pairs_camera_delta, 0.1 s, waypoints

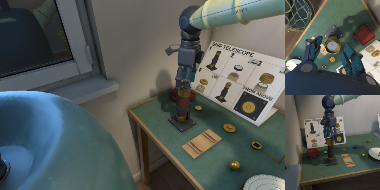R 173 -53 666, 4 82 57, 50 -52 70, 67. Base. Camera 1362, -5 -81 -58

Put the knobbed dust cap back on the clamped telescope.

position x=+18 y=-8 z=-5 rotation rx=-0.1 ry=+0.1 rz=+0.2 | base forward=+0 left=+0 turn_left=+0.0
